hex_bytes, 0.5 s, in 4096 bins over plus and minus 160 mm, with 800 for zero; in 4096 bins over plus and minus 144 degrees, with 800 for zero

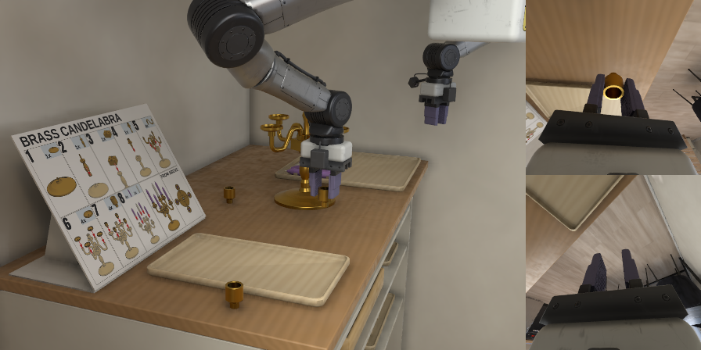R 482 272 1602, 0 100 0, 79 0 61, 28. L 131 346 1161, 0 100 0, 89 0 -46, 28. Base. Camera 1321, 0 26 97, 100 -1 0

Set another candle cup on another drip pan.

800800800800800800B40A7E5FF5B98017FE580FC2800800800
